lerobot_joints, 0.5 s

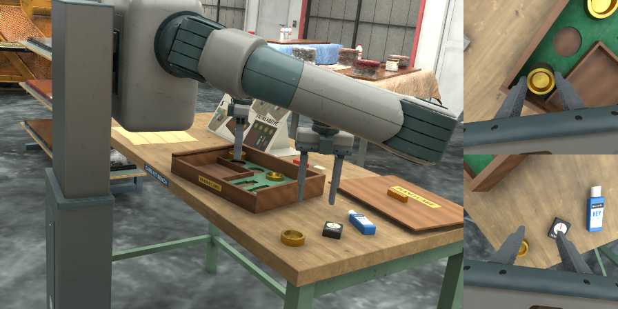R joints 72 53 -85 139 75 -92 24, 404 -229 88, 0 0 -100, 88 -47 0, 65. L joints 62 56 -77 132 71 -92 46, 434 260 52, -1 0 -100, -47 -88 0, 55. Torso joints 765. Base. Camera -323 -1192 526, 43 86 -28, 90 -43 9
{"right_j1.pos": 72.0, "right_j2.pos": 53.2, "right_j3.pos": -85.1, "right_j4.pos": 139.2, "right_j5.pos": 75.4, "right_j6.pos": -91.7, "right_j7.pos": 23.6, "right_grip.pos": 51, "left_j1.pos": 61.7, "left_j2.pos": 55.7, "left_j3.pos": -77.2, "left_j4.pos": 131.9, "left_j5.pos": 71.3, "left_j6.pos": -92.2, "left_j7.pos": 45.7, "left_grip.pos": 43, "t1.pos": 764.8, "forward.pos": 0.0, "left.pos": 0.0, "turn_left.pos": 0.0}

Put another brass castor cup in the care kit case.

{"right_j1.pos": 72.0, "right_j2.pos": 53.2, "right_j3.pos": -85.1, "right_j4.pos": 139.2, "right_j5.pos": 75.4, "right_j6.pos": -91.7, "right_j7.pos": 23.6, "right_grip.pos": 51, "left_j1.pos": 61.0, "left_j2.pos": 55.3, "left_j3.pos": -77.6, "left_j4.pos": 131.3, "left_j5.pos": 70.3, "left_j6.pos": -91.7, "left_j7.pos": 45.5, "left_grip.pos": 41, "t1.pos": 764.8, "forward.pos": 0.0, "left.pos": 0.0, "turn_left.pos": 0.0}
